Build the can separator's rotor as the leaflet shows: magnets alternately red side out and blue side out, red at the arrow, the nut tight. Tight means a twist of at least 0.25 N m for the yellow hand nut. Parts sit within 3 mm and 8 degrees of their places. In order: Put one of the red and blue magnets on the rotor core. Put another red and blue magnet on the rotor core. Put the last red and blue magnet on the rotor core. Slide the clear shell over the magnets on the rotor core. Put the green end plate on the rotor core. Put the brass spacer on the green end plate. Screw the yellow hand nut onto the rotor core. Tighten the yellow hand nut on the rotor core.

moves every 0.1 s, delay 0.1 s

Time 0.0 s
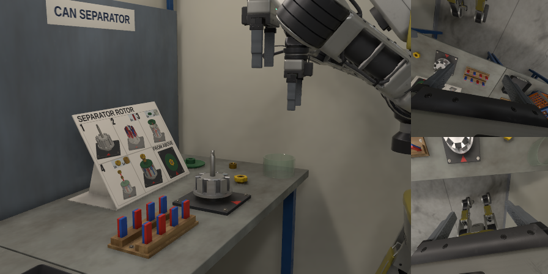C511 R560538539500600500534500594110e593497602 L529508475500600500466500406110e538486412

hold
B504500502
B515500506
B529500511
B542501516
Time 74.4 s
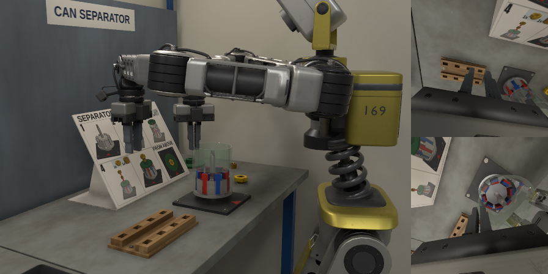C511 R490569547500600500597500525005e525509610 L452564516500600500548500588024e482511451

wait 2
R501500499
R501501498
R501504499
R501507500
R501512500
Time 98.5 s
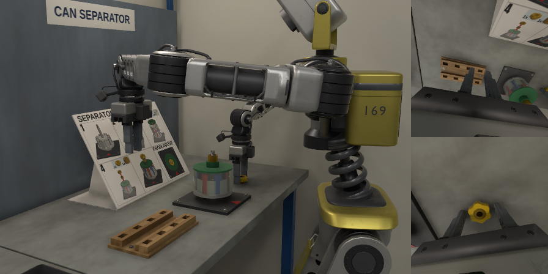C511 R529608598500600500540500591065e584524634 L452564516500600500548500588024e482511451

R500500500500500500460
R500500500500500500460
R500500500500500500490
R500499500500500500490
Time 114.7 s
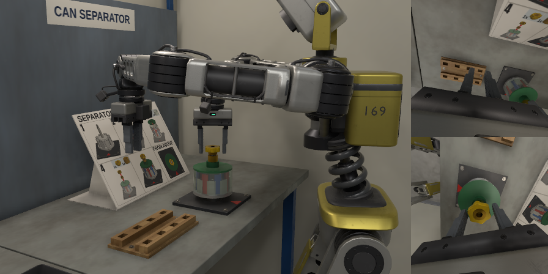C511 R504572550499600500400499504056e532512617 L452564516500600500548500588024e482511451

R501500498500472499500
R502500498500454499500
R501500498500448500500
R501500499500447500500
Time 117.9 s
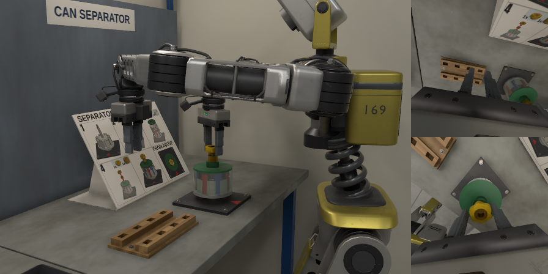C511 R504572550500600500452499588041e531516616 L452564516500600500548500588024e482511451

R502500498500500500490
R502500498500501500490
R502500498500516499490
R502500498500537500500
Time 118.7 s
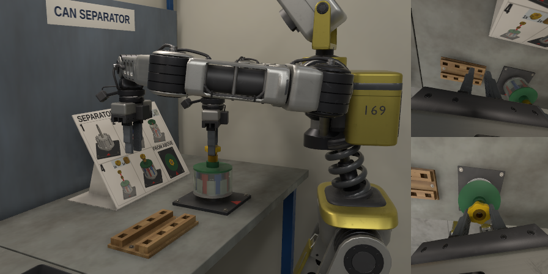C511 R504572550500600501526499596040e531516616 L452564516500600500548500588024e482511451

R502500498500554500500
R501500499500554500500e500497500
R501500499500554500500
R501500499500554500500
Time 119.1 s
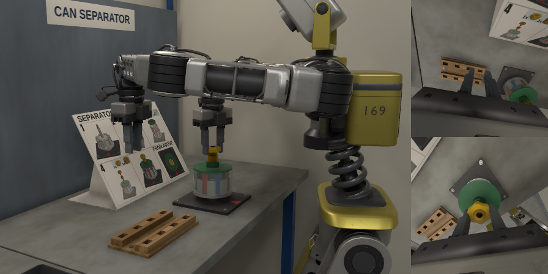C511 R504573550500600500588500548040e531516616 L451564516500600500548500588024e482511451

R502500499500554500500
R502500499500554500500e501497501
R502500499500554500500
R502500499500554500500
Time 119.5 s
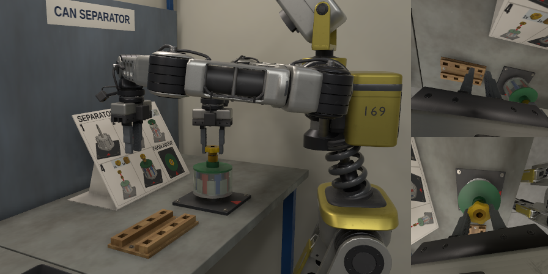C511 R504573550500600500595500470040e531515617 L451564516500600500548500588024e482511451

R502500499500554500500
R502500499500554500500
R502500499500553500500e499497498
R502500499500553500500
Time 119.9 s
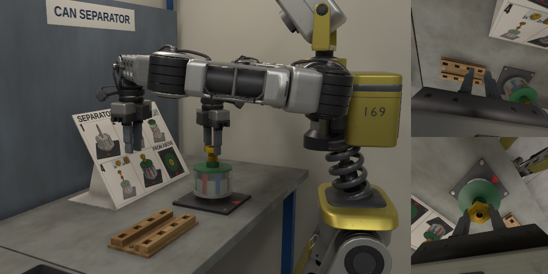C511 R504573550500600500544500410040e531515617 L451564517500600500548500588024e482511451

R502500499500554500500
R502500499501554500500
R502500499500554500500e499498498
R502500498500554500500
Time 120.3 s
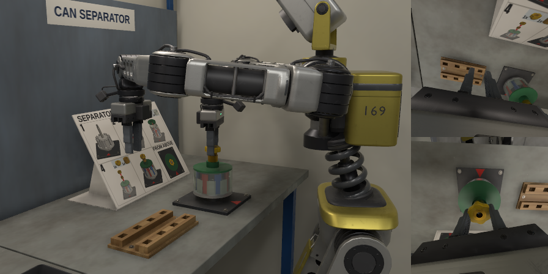C511 R504573550500600500467500406040e531514617 L451564517500600500548500588024e482511451

R502500498500554500500
R502500498500554500500
R502500498500554499500e499496499
R502501498500553499500
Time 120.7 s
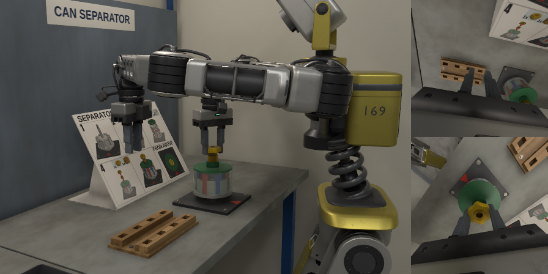C511 R504573550500600500409500459040e531514617 L451564517500600500548500588024e482511451

R502501498500538500500
R502501498500516499500
R502501498500504499500
hold
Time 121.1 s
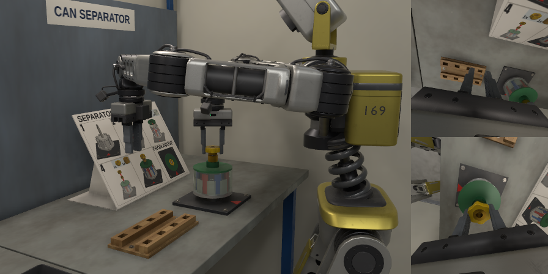C511 R504573550500600500400500502040e531513616 L451564517500600500548500588024e482511451

R500500500500500500500
hold
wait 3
R500500499500500500517
hold
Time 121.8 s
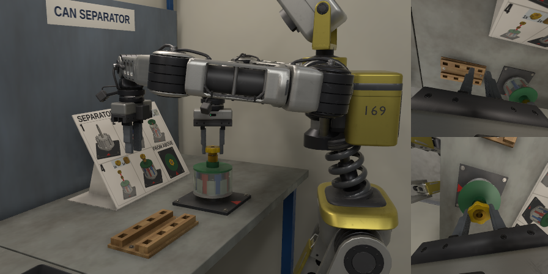C511 R504573550500600500400500502040e531513617 L452564516500600500548500588024e482511451

R500500500
hold
R501500500500488500500
R501500498500467499500
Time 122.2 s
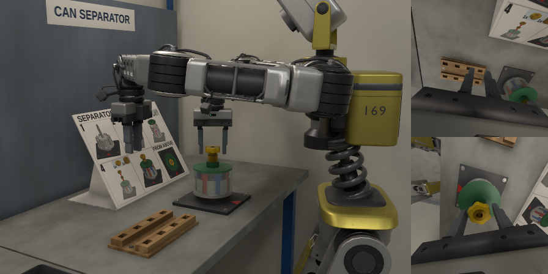C511 R504573550500600500400500500057e531513617 L452564516500600500548500588024e482511451

R501500498500452499500
R501501499500448500500
R501500500500447500500e500499500
R500500500500447500500
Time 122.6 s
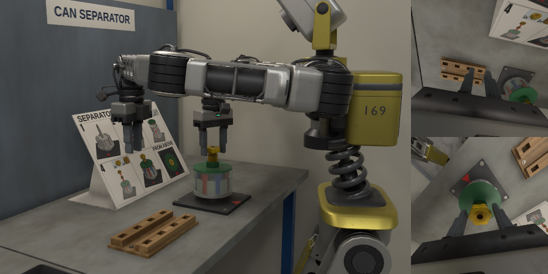C511 R505573549500600500424500435057e531514616 L452564516500600500548500588024e482511451

R499500499500447500500
R500500500499447500500
R500499500499446500500
R500500501500447500500e501498501
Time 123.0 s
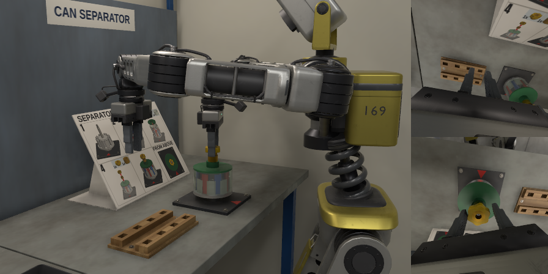C511 R505573549500600500494500400057e531515616 L452564516500600500548500588024e482511451

R500500500500447500500
R500500500500447500500
R500500500500447500500
R500500500500447500500
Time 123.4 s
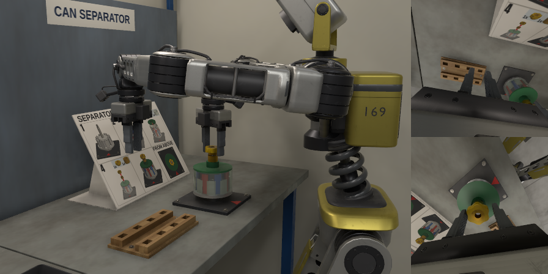C511 R505573549500600500568500427057e531515616 L452564516500600500548500588024e482511451

R500500500500447500500e500499500
R500500500500447500500
R500500500500447500500
R500500500500447500500
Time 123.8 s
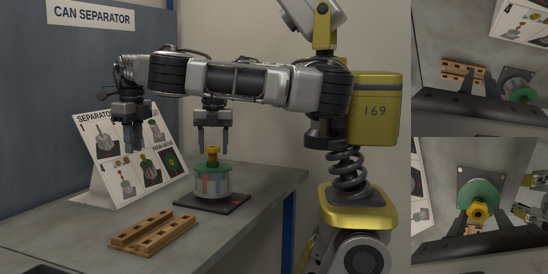C511 R504573549500600500600500498057e531515616 L452564516500600500548500588024e482511451

R500500500499446500500e502499502
R500500500500446499500
R500500500500447500500
R500500500500447500500
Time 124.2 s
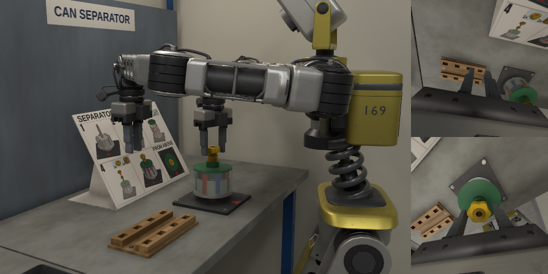C511 R504573549500600500570500571057e531515616 L452564516500600500548500588024e482511451

R500500500500447500500
R500500500500447500500
R500500500500447500500e500499500
R500500500500447500500
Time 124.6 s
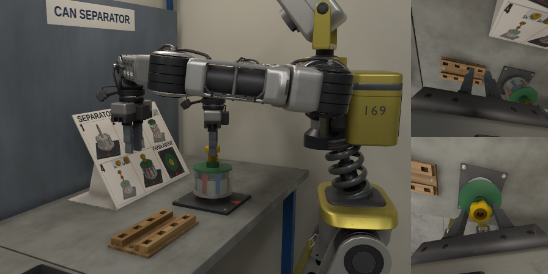C511 R504573549500600500497500600057e531517616 L452564516500600500548500588024e482511451

R500500500500459500500
R500500500500480500500
R500500500
hold
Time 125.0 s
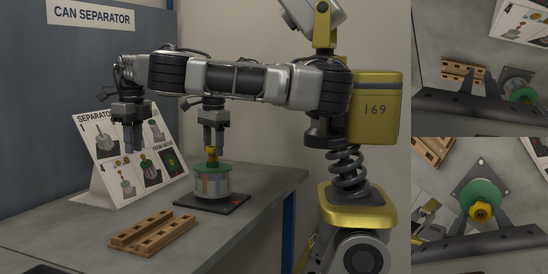C511 R504573549500600500451500587057e531517616 L452564516500600500548500588024e482510451

R500500500500501500460
R500500500500501500460
R500500500500500500460
R501500498500499500490
R501500498500503499490
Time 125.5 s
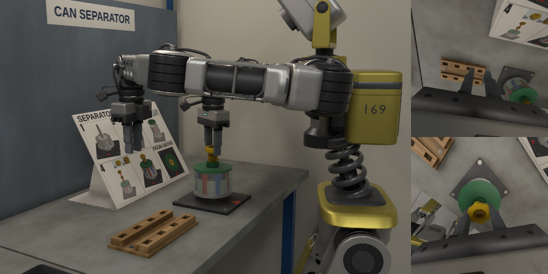C511 R504573550500600500452499588040e531517617 L451564517500600500548500588024e482510451

R501500498500522499490
R501500498500543500500e500498501
R501500498499552500500
R501500498500553500500
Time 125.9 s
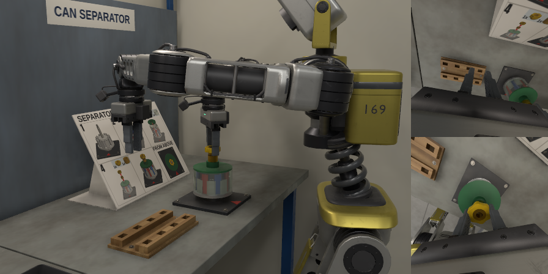C511 R504573550500600501482499598039e531516617 L451564517500600500548500588024e482510451

R501500498500554500500e499499499
R501500498500554500500
R502500498500554500500
R502500498500554500500e500497500
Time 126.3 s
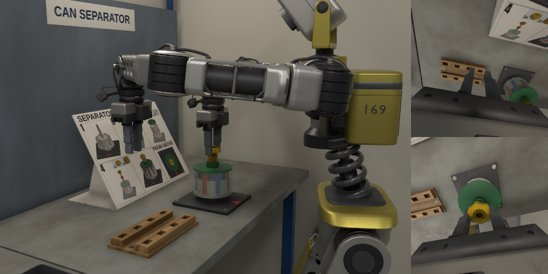C511 R504573550500600500558499581039e531516616 L452564516500600500548500588024e482511451

R502500498500554500500
R502500499500554500500
R502500499500554500500
R502500499500554500500
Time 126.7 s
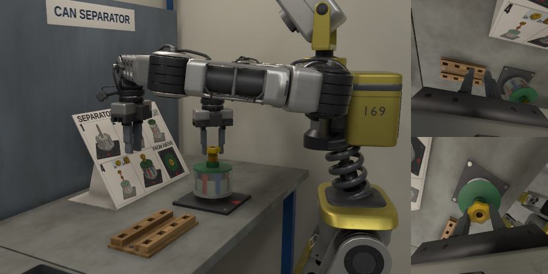C511 R504573550500600500599500514039e531516616 L451564516500600500548500588024e482511451

R502500499500554500500e500498500
R502500499500554500500
R502500499500554500500
R503500498501554500500e499496499
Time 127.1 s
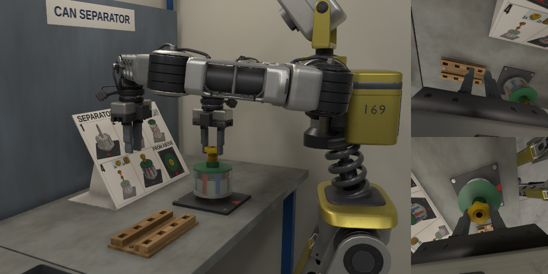C511 R504573550500600500579500438039e531515617 L451564517500600500548500588024e482510451

R503500498501554500500
R503500498501553500500
R503500498501553500500
R503500498501554500500
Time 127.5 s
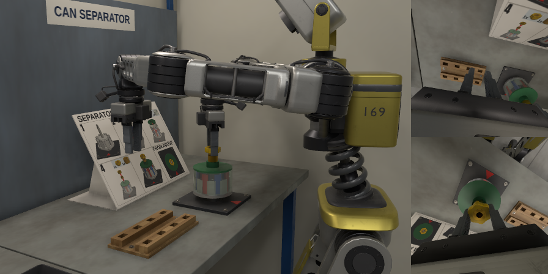C511 R504573550500600500510500400039e531515617 L451564517500600500548500588024e482511451

R503500498501554500500
R503500498500554500500e499498499
R503500498500554499500
R503500498500554499500
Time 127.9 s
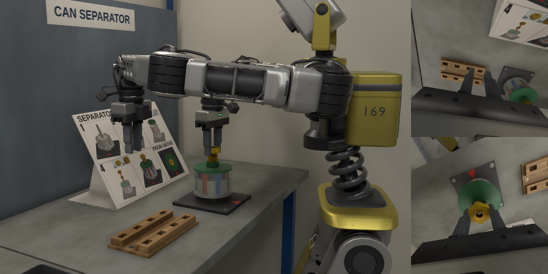C511 R504573550500600500435500424039e532515617 L451564517500600500548500588024e482511451

R503500497500553499500e499497499
R503500497500550499500
R502500497500532499500
hold
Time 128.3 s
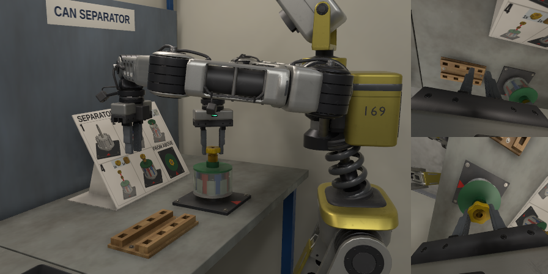C511 R504573550500600500400500492039e531514617 L452564517500600500548500588024e482511451

hold
hold
R500500499500500500500
hold
hold
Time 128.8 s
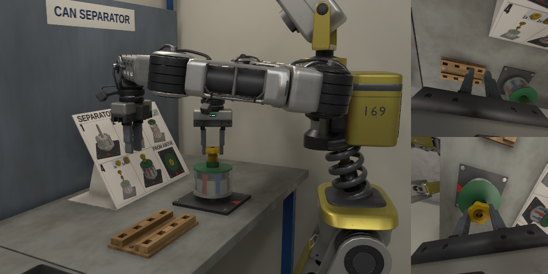C511 R504573550500600500400500502039e531514617 L452564516500600500548500588024e482511451

hold
R500500500
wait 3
R500500500500500500517
hold
hold
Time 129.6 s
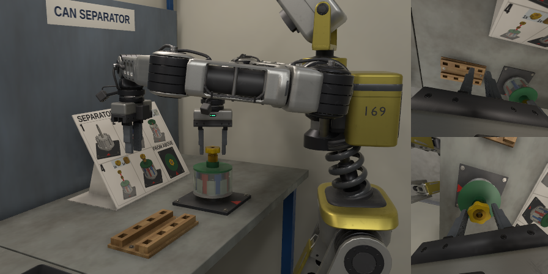C511 R504573550500600500400500502057e532514617 L452564516500600500548500588024e482511451

hold
R500500500500495500500
R501500499500476499500
R502500498500457499500
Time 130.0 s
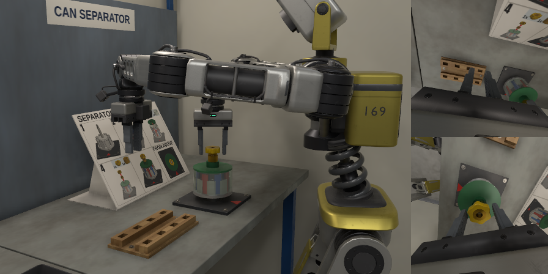C511 R504573550500600500400500494056e532514617 L452564516500600500548500588024e482511451

R502500498500448500500
R501500499500447500500
R500500500500447500500e500499500
R499500500500447500500
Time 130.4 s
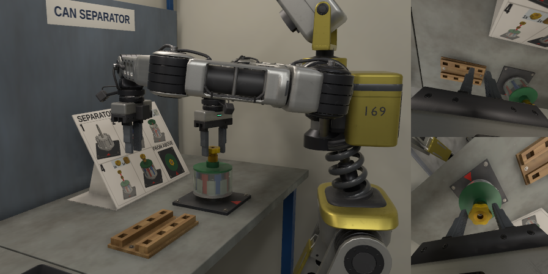C511 R505573549500600500432500426056e531515616 L452564516500600500548500588024e482511451

R500500500500447500500
R500500499499447500500
R500500500499447500500e500500499
R500500501500447500500
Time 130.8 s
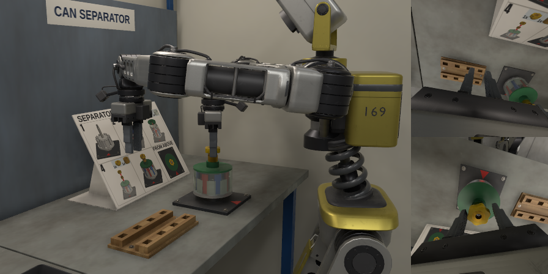C511 R505573549500600500506500400056e531515616 L452564516500600500548500588024e482511451

R500500500500447500500
R500500500500447500500
R499500500500447500500
R500500500500447500500e500499500
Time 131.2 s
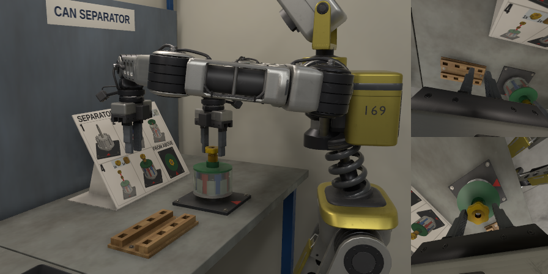C511 R504573550500600500576500435056e531516616 L452564516500600500548500588024e482511451

R500500500500447500500
R500500500500446500500
R500500500500446500500
R500500500500447500500e501498501
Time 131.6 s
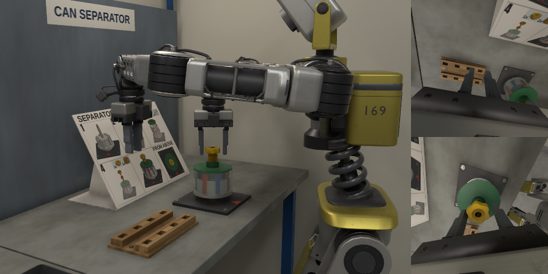C511 R504573550500600500599500511056e531516616 L452564516500600500548500588024e482511451

R500500500500447500500
R500500500500447499500
R500500500500447499500
R500500500500447500500
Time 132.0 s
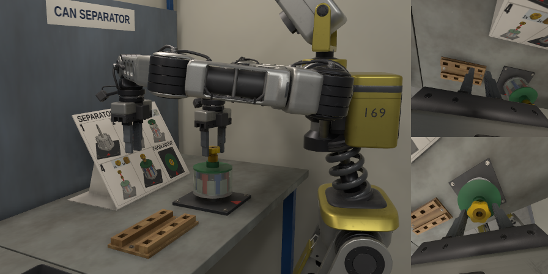C511 R504573550500600500561499579056e531516616 L452564516500600500548500588024e482511451

R500500500500447500500e501498502
R500500500500447500500
R500500500500447500500
R500500500500452500500
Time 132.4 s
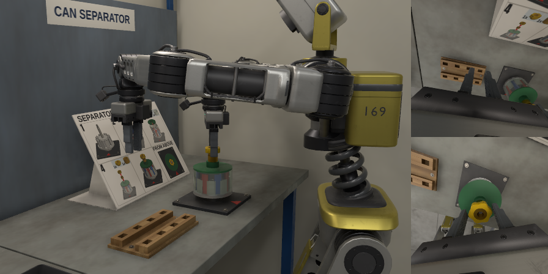C511 R504573549500600500486500599056e531516616 L452564516500600500548500588024e482511451

R500500500500471500500
R500500500
hold
R500500500500500500460
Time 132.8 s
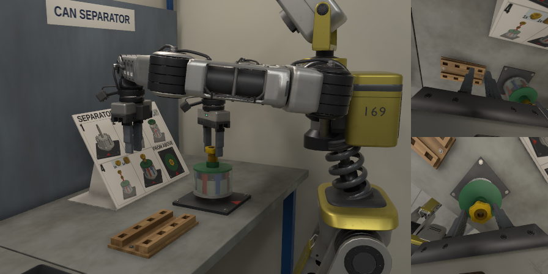C511 R504573549500600500452500588056e531517616 L452564516500600500548500588024e482511451

R500500500500500500460
R501500499499500499460
hold
hold
R501500498500514500500
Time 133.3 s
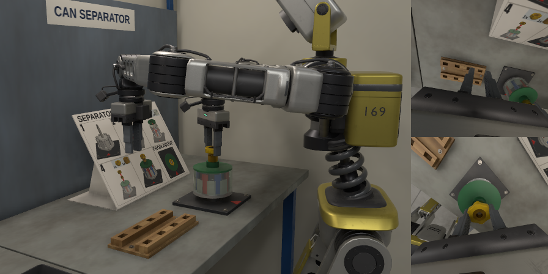C511 R504573550500600500452499588039e531517617 L452564516500600500548500588024e482511451

R501500498500535500500
R501500498500549500500e499497499
R501500498500553500500
R501500498500553500500
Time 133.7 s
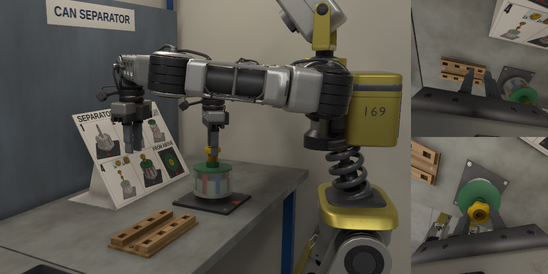C511 R504573550500600501494499600039e531517616 L451564517500600500548500588024e482511451

R501500499500553500500
R501500499500553500500e500498500
R501500499500553500500
R501500498500553500500
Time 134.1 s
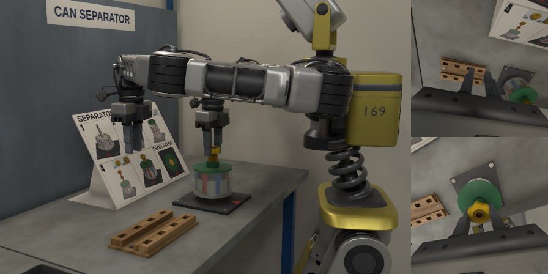C511 R504573550500600500566499575039e531516616 L451564516500600500548500588024e482511451

R501500499500554500500
R501500499500554500500e500498500
R501500499500553500500
R501500499500553500500
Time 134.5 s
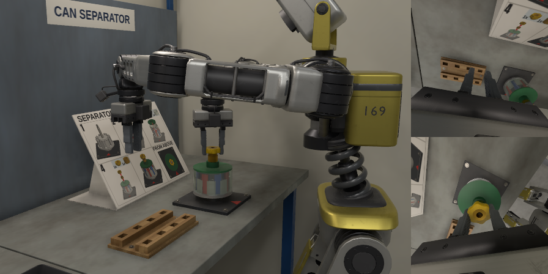C511 R504573550501600500600499505039e531516616 L451564516500600500548500588024e482511451

R502500499500553500500
R502500499500553500500e500496499
R502500499501554500500
R502500499501554500500
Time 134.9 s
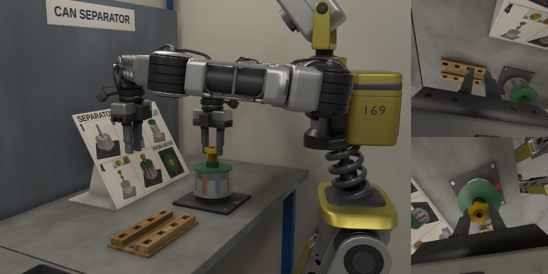C511 R504573550500600500574500432039e531516617 L451564516500600500548500588024e482511451

R503500499501553500500
R503500499501553500500
R503499499501553500500
R503499498501545500500e499497500
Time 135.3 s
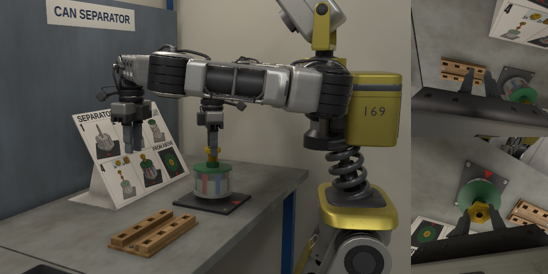C511 R504573550500600500503500400039e531516617 L451564517500600500548500588024e482511451

R503499498501532500500
R502499498501524500500
R502500498500521499500
R502500498500521499500
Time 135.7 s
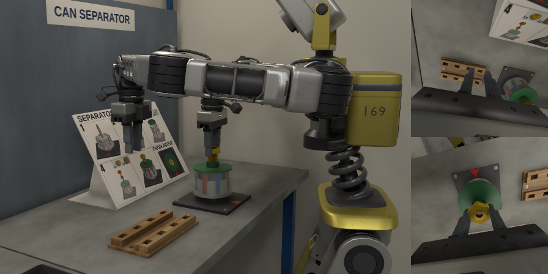C511 R504573550500600500452500412039e531515617 L451564517500600500548500588024e482511451

R503500498500521499500
R503500498500522499500
R502500498500522499500e499496499
R502500497500517499500
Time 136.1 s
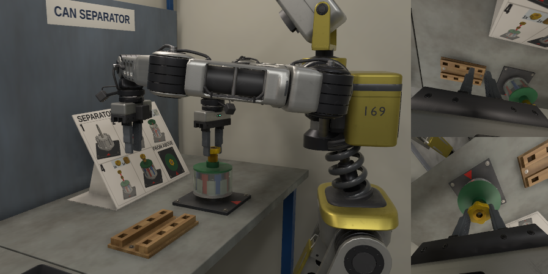C511 R504573550500600500428500431039e531515617 L451564517500600500548500588024e482511451

hold
hold
R500500499500500500500
hold
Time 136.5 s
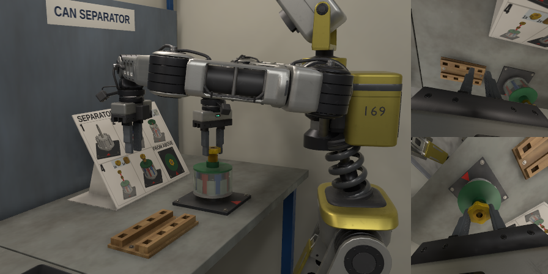C511 R504573550500600500420500441039e531514617 L451564517500600500548500588024e482511451

hold
hold
hold
R500500500
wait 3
R500500500500500500521
hold
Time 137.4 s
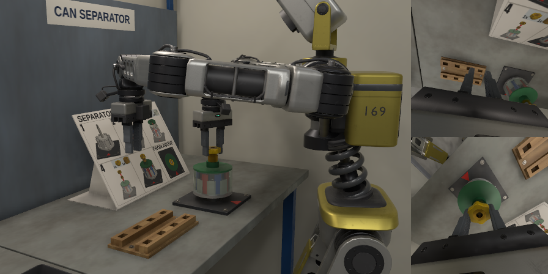C511 R504573550500600500420500440039e531514617 L452564516500600500548500588024e482511451

hold
hold
R500498499500501500500
R501492498500502499500
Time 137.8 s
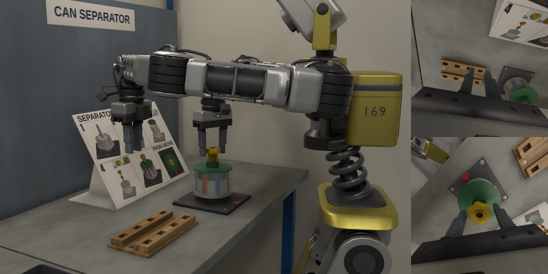C511 R504573550500600500420500441060e531514617 L452564516500600500548500588024e482511451

R502484499
R503473502500501500500
R505468510
R512474524
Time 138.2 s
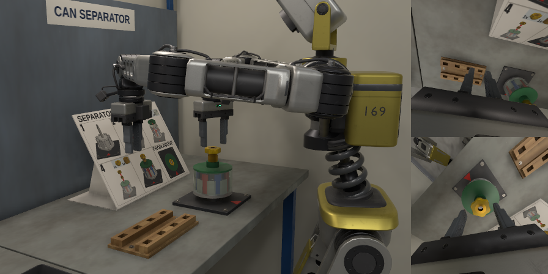C511 R505564550500600500418500442060e532511617 L452564516500600500548500588024e482511451

R519483536
R522488542
R522491541
R521493537
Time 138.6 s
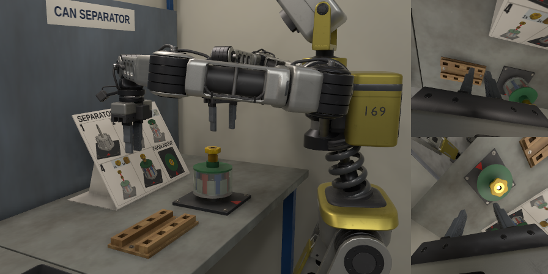C511 R513557566500600500418500442060e548510626 L452564517500600500548500588024e482511451

R520494532
R515495523
R508497514
R503499507
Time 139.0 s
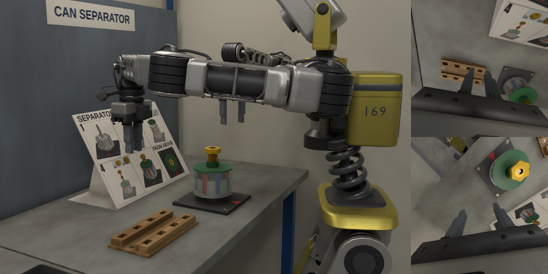C511 R521554578500600500418500442060e566512632 L452564516500600500548500588024e482511451

hold
hold
hold
hold
